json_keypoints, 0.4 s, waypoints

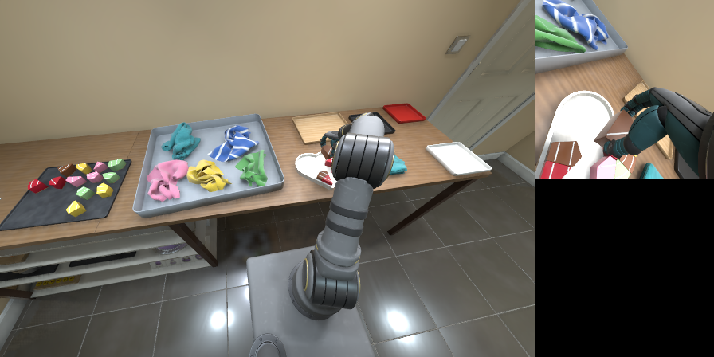R 532 -206 148, 0 1 -100, 98 21 0, 50, tips 12 6 105, 17 69 106, 3 69 105. Base. Head -10 52. Camera 14 145 677, 61 -11 -79, -17 -98 0
{"arm": {"points": [532.3, -207.0, 268.4, 497.8, -213.3, 148.4, 566.4, -198.8, 148.4], "thumb": [11.9, 6.2, 104.6], "index": [17.0, 68.7, 105.6], "middle": [3.1, 69.1, 104.9]}, "base": [0.0, 0.0, 0.000], "head": [-0.175, 0.907]}

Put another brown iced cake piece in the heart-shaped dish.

{"arm": {"points": [536.0, -235.6, 201.2, 509.4, -236.1, 80.9, 564.3, -230.3, 81.4], "thumb": [11.9, 12.1, 104.6], "index": [16.9, 64.6, 105.5], "middle": [3.2, 67.4, 104.6]}, "base": [0.0, -0.2, 0.000]}
